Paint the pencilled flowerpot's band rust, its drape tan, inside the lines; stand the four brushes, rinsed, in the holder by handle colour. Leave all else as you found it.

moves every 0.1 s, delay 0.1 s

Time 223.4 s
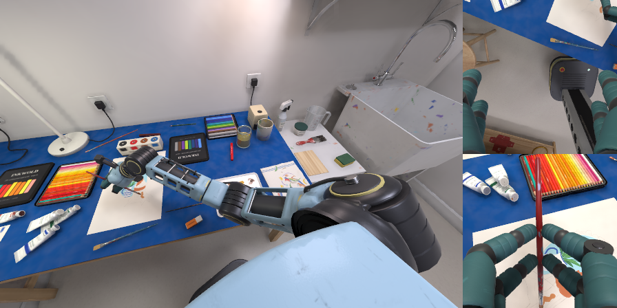C549 R393622324422563505506500600003t519490631i519509631m481510631r481490631e507602295 L375552270500600500582499557112t519566631i519434631m481434631r481566631e384531203 E466549

R509500493 B509503500
R511498491 B510503500
R513500491 B512504500
R514500491 B513505500
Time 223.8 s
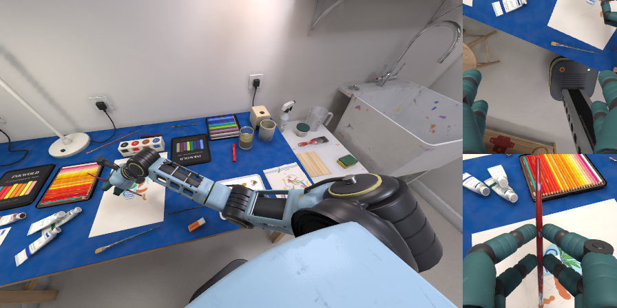C549 R399621321422563504505500600003t519490631i519509631m481510631r481490631e512604293 L378552269501600500582499557112t519566631i519434631m481434631r481566631e387530202 E466549

R515500489e513510497 B514505500
R515499488 B515505500
R517500488 B515505500
R517499488 B516505500
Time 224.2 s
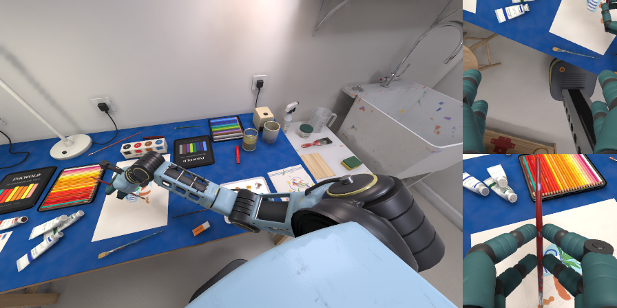C549 R401622315422563504506500600003t519490631i519509631m481510631r481490631e515609289 L375553267501600500582499557112t519566631i519434631m481434631r481566631e384531200 E466549

R517500488 B516505499
R517499487 B517505499
R517499487 B516506500
R517499488 B516506500
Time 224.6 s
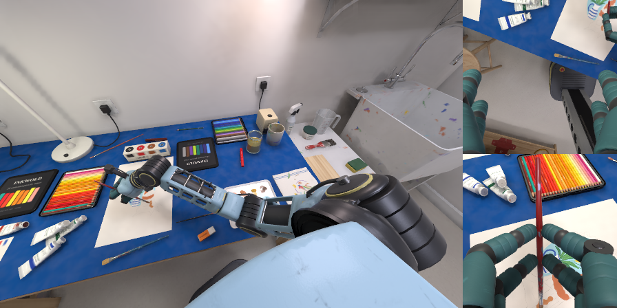C549 R403623313422563504505500600003t519490631i519509631m481510631r481490631e516613288 L372554269501600500582499557112t519566631i519434631m481434631r481566631e381532202 E466549

R517500488 B515505500
R516500488 B515504500
R516500489 B514504500
R514500490 B513505500
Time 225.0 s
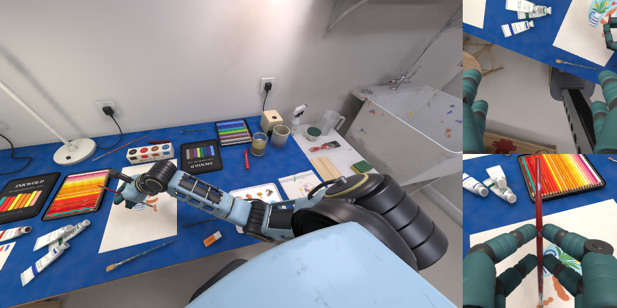C548 R410622313422563505507500600003t519490631i519509631m481510631r481490631e522615288 L373553273501600500583499556112t519566631i519434631m481434631r481566631e382531206 E466549

R512499491 B512504500
R511499491 B510504500
R511499493 B509503500
R510500494 B507503500
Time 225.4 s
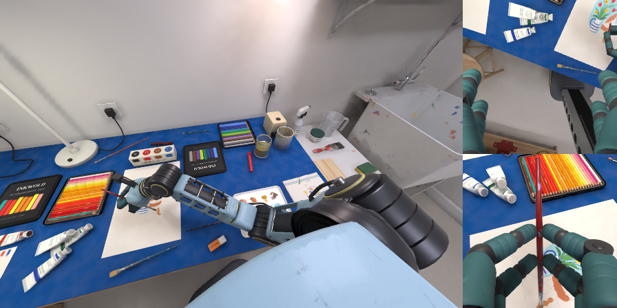C548 R415623308422563505506500600003t519490631i519509631m481510631r481490631e527617285 L374554271501600500582499557112t519566631i519434631m481434631r481566631e383532204 E466549

R508499495 B506502500
R505500496 B504501500
R504499497
hold
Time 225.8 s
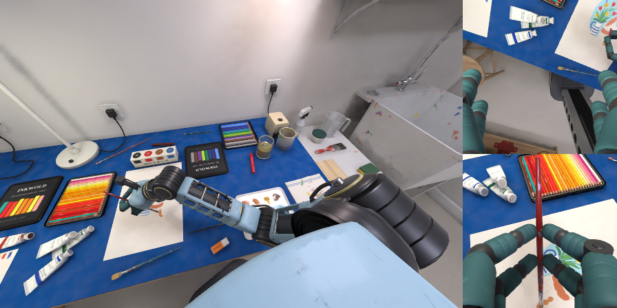C549 R418623305422563505506500600003t519490631i519509631m481510631r481490631e530617283 L375553270501600500582499557112t519566631i519434631m481434631r481566631e385532202 E466549

hold
hold
hold
R501501500
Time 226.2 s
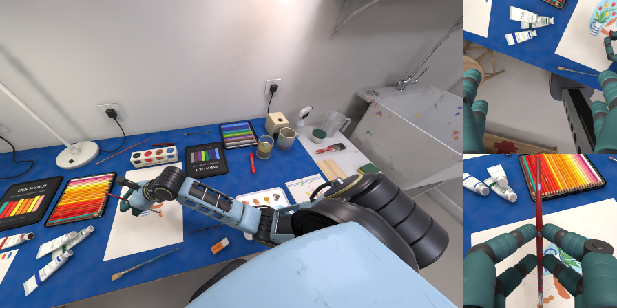C549 R418623305422563505506500600003t519490631i519509631m481510631r481490631e530618282 L375553270501600500582500557112t519566631i519434631m481434631r481566631e385532202 E466549

R501503500
R501506500
R501509500
R501510500
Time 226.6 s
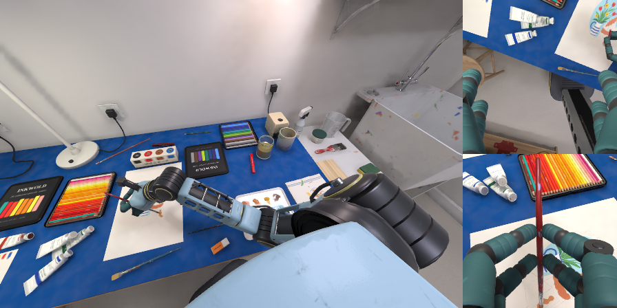C549 R418624305422563504506500600003t519490631i519509631m481510631r481490631e530618282 L375553270501600500582500557112t519566631i519434631m481434631r481566631e385532202 E466549

R502509500m500496498r500505498
R501506500
R501504499
R500503499
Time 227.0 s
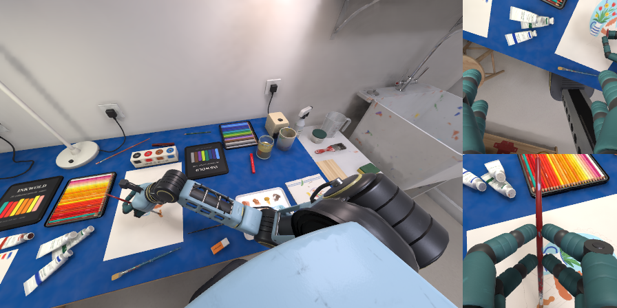C549 R418627305422563504506500600003t519490631i519509631m481510631r481490631e531618282 L375553270501600500582500557112t519566631i519434631m481434631r481566631e385532202 E466549

R499502498
R498502497
R498501497
R498500497
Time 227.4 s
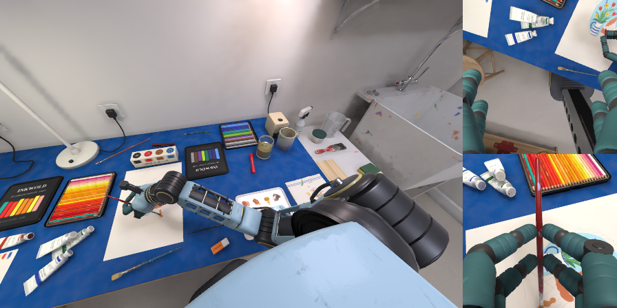C549 R417628304422563504506500600003t519490631i519509631m481510631r481490631e530618281 L375553270501600500582500557112t519566631i519434631m481434631r481566631e385532202 E466549

R498500497
R498500497
R498500497
R498500498
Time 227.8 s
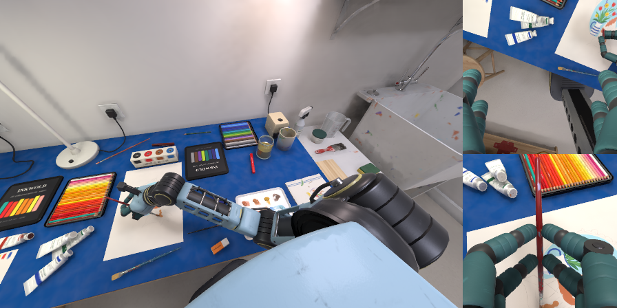C549 R416628303422563504506500600003t519490631i519509631m481510631r481490631e530618281 L375553270501600500582500557112t519566631i519434631m481434631r481566631e385532202 E466549

R497500498
R497499499
R497499499
R497499499
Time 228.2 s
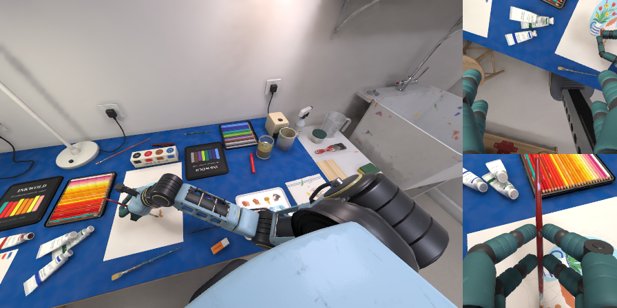C549 R415628303422563505506500600003t519490631i519509631m481510631r481490631e528618281 L375553270501600500582500557112t519566631i519434631m481434631r481566631e385532202 E466549

R497500499
R498500498
R498500498
R498500498
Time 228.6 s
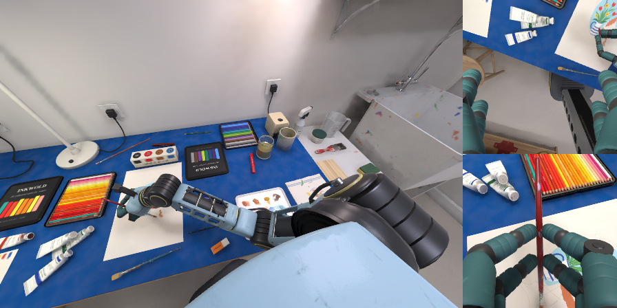C549 R413629302422563504506500600003t519490631i519509631m481510631r481490631e527617280 L375553270501600500582500557112t519566631i519434631m481434631r481566631e385532202 E466549

R497500498
R497500499
R497500499
R497499500
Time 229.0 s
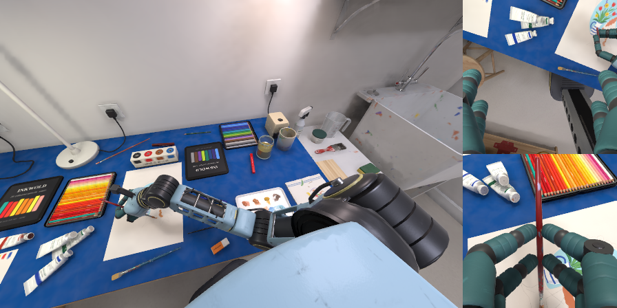C549 R412629302422563504506500600003t519490631i519509631m481510631r481490631e526617280 L375553270501600500582500557112t519566631i519434631m481434631r481566631e385532202 E466549

R497499499
R498499499
R498500498
R498500498
